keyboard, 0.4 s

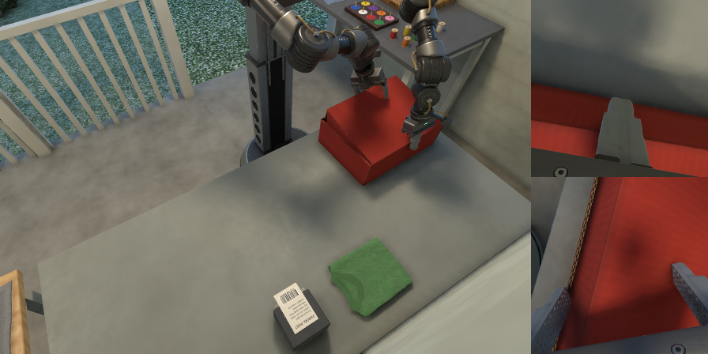R 383 833 967, 41 91 1, 81 -36 -46, 97. L 500 883 742, 9 97 -23, -85 -5 -53, 0. Base. Camera 1777, -4 82 58, 100 5 0

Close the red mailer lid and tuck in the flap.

R> d2 f3 w8 i4 e8 z3
